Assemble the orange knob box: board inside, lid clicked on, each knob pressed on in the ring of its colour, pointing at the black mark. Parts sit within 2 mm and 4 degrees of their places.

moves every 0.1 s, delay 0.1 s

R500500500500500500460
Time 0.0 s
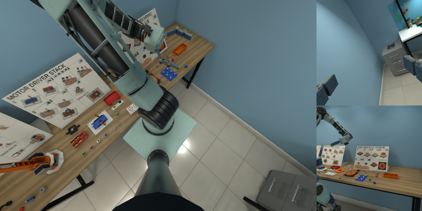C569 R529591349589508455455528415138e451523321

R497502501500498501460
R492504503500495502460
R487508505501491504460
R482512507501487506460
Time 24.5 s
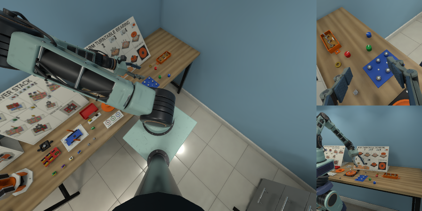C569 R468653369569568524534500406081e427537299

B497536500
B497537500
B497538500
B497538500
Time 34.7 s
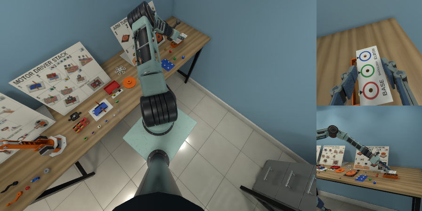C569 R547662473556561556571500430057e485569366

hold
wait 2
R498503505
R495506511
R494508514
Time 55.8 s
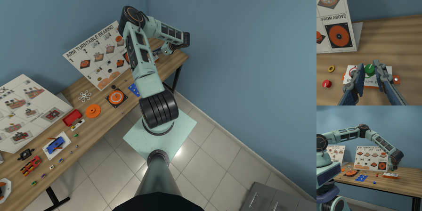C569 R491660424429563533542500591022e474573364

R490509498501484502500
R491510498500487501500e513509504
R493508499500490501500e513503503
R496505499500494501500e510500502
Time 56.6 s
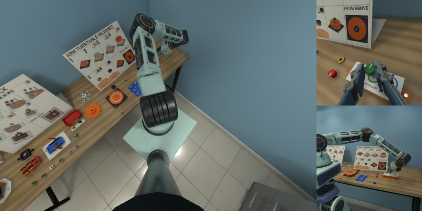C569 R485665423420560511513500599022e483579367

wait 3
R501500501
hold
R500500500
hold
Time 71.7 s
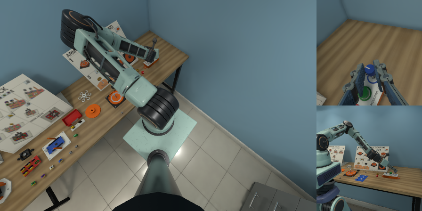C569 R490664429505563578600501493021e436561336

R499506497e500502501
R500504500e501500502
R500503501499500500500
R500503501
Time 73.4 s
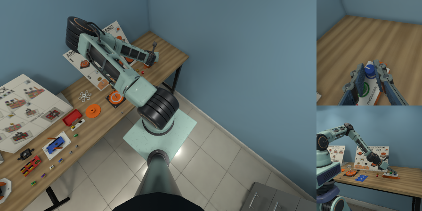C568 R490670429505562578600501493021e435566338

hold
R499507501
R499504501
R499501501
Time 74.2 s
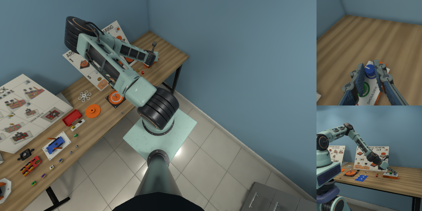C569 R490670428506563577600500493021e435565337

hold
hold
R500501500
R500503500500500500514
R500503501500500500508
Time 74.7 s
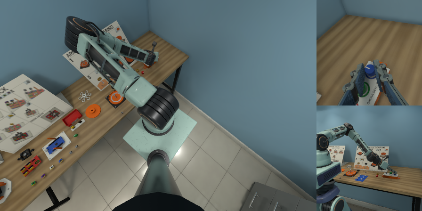C569 R490670428506563577600500493021e435565337

hold
R500500500
R500499499
R500494499
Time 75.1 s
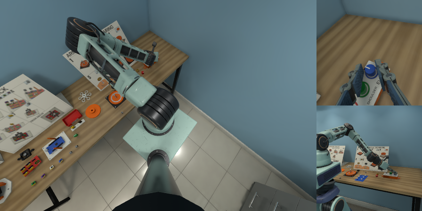C569 R490671429506563577600500493030e435566337

R500487498500500500522
R500482494
R500481491
R499484492
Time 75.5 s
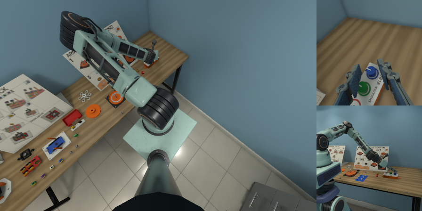C569 R490665427506563577600500493046e435561336

R499490495
R500496497
hold
hold
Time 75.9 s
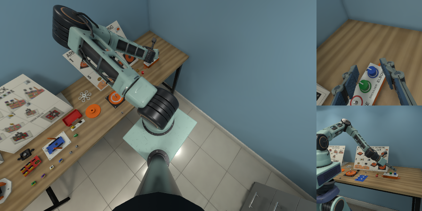C569 R490661425506563577600500493052e435556333

R500500500
R499500500500501500500
R497500497500503500500
R494501493500506500500
R491501489500510500500
R488502485501513500500
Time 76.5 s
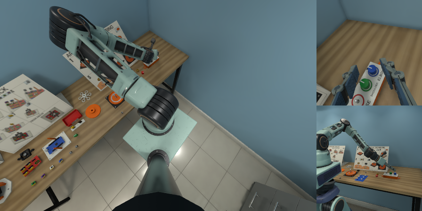C569 R489661423509563577599500488052e432556330

R486503483501515500500
R485503482500516500500
R485503482500517500500
R484503481501517500500
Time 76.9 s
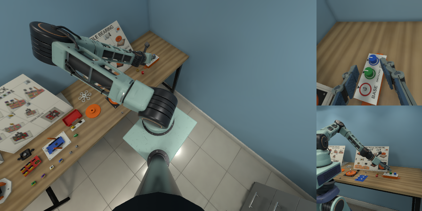C569 R483662416525563573595500467052e423558316

R484503481501516499500
R484503481500516499500
R484503481500516500500
R484503482500516500500
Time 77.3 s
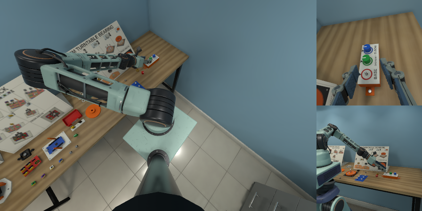C569 R476664407543563565583500445052e415565301

R484504481500517500500e492522477
R485503481501517500500
R484503481500516500500
R485504481500516500500
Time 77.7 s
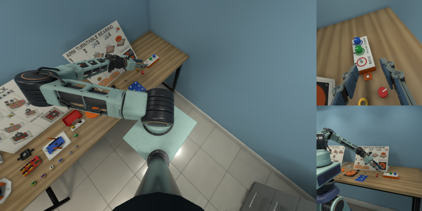C569 R469665399558563552567500426052e412574290

R487503483500514500500
R488503485500512500500
R491502489500509500500
R495502493500507500500
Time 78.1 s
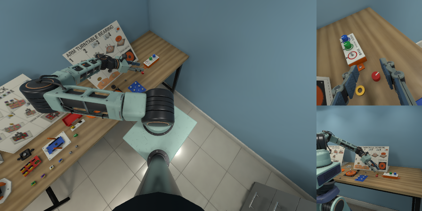C569 R463666391568562539550500413052e411578288

R498501497
hold
hold
R502508502500500500486e500508504
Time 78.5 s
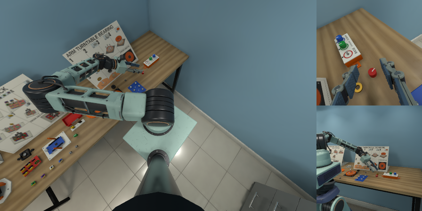C569 R462667389570562535544500410052e411580288

R505517503500501500500
R507522504499501500500
R507523504499501500500
R505519504500501500500
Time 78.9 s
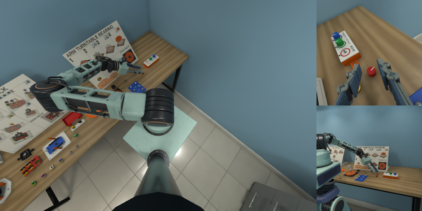C569 R463673390571562533543500410038e411584291

R503513502e501512504
R501506500e500507498
Re500502499
hold
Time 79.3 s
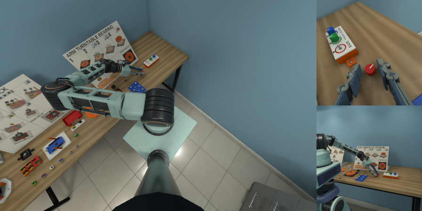C569 R465679391571562533542500409038e412589293

hold
R500501500
R500500500500500500472
hold
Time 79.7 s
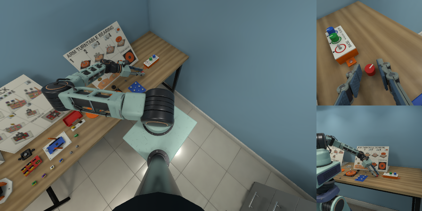C569 R465680391571562533542500409038e412590293

hold
hold
hold
hold
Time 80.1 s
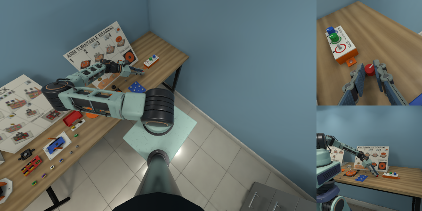C569 R465680391571562533542500409022e412590293

R500499500
R499494500
R498488499
R497482498
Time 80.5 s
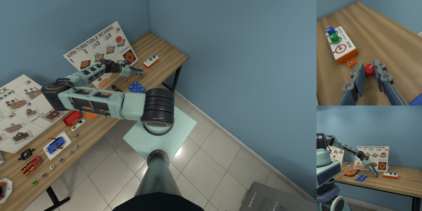C569 R465679391571562533542500409021e412589293

R496480498
R497483499
R498489499
R499495500
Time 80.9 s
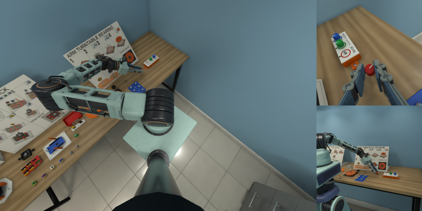C569 R463671390571563533542500409021e411583292

hold
R500500500
hold
R500499500
R501497501500497500500
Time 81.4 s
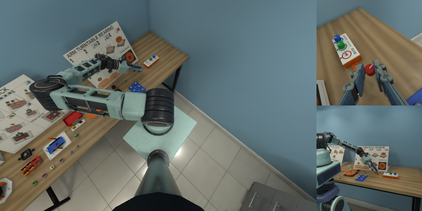C569 R463670390571562533542500409021e411583291

R501495503500493500500
R502492504500488501500
R503490505499485501500e500483486
R503490506499483501500
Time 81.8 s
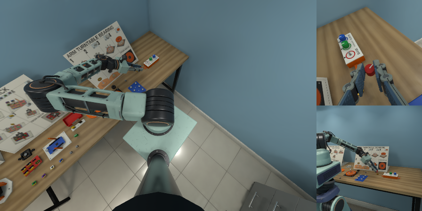C569 R464668391567563540551500414021e411579288

R503492507499483501500
R504494506498483502500
R504495506497483502500
R504496506496483503500
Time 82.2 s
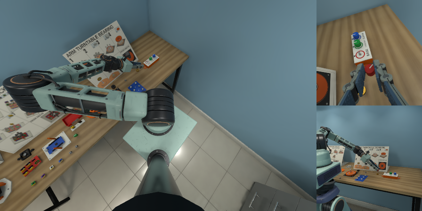C569 R465663394553565554572500430021e412567286

R504498506495483503500
R504498506495483503500
R504498505494484503500
R503499504493484503500
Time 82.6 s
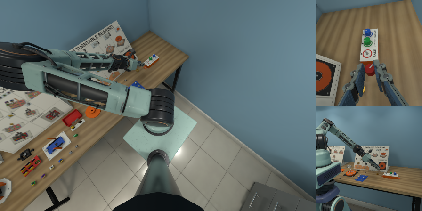C569 R466662397535571562587499451021e419551296

R503500505493484503500
R504500505493484502500
R503499505492484502500
R503499504492484502500e548468537
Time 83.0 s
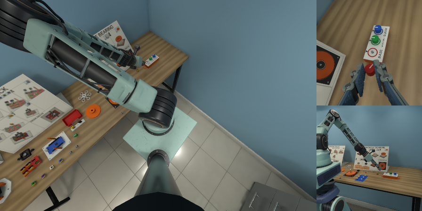C569 R468661399517578561597499474021e432536311

R504499504492484501500e550472534
R504500505492483501500e549478529
R503500505493483501500e547483525
R504499505495483500500e544486522
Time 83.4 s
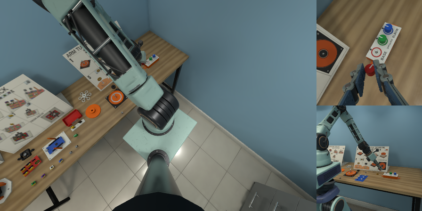C569 R469660401501584554600499499021e452525325

R504499505497483500500e540490519
R503499505499482501500e535494516
R503499505500482501500e529498514
R503500505501483501500e524500513
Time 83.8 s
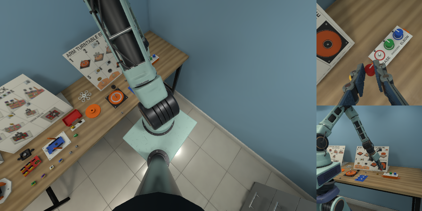C569 R470660404488586549597499526021e468520333

R503500505503483502500
R503500505505483503500
R503500505505483503500
R503501505505483504500
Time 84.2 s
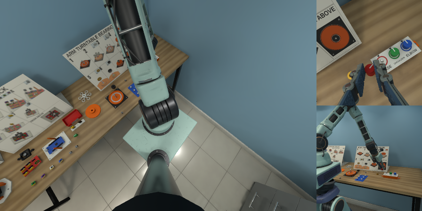C569 R472659406473584548587499550021e477521338

R503500506505483505500
R503500505505484505500
R503500505505484505500
R503501504504484506500
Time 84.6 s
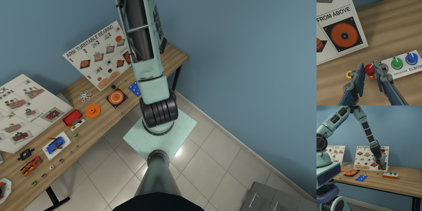C569 R473659409456578545571499570021e484526345

R503500505504483506500
R503500505503483505500
R503501505503483505500
R504501505502484505500
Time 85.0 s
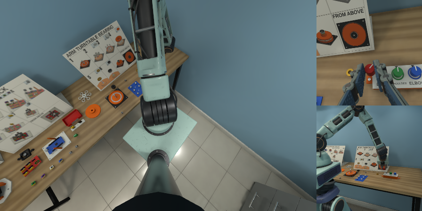C569 R474659411440571536551500586021e491533352

R504502505502483505500
R503503505501483504500
R503504505501483503500
R504505505501483503500
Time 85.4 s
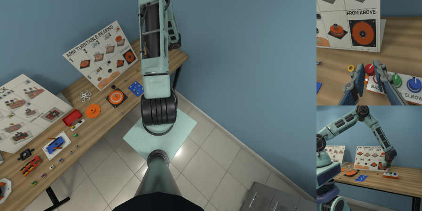C569 R476660413427565521527500596021e497542358

R504506504500483503500
R503508504500484502500
R503509504500486501500
R502507503500490501500
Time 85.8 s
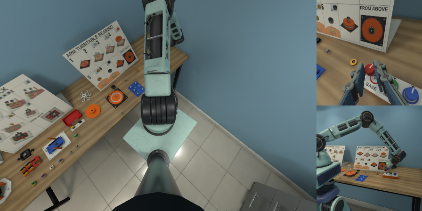C569 R477663415422563502502500600021e502554363

R502504502500493500500
R501502501
hold
hold
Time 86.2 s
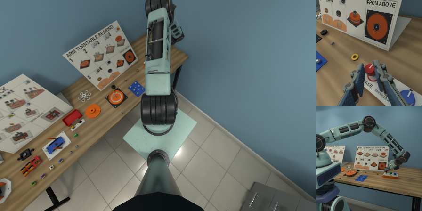C569 R478665416422562492490500599021e503561365

hold
hold
R502499502
R503499503500499500500
R502501502
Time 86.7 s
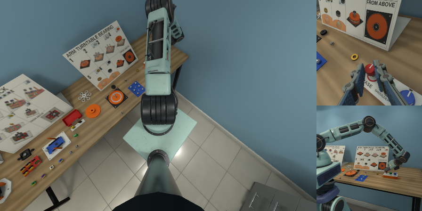C569 R478665417422562493490500600021e503561365

R500503500
R499503500
R499503500
R499503500
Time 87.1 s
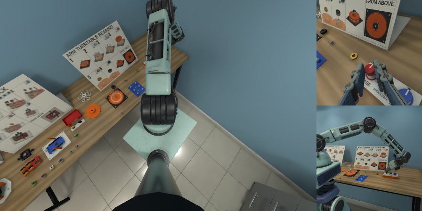C569 R479665417422562492489500599021e504562366

R499504499
R499505500
R500505500
hold
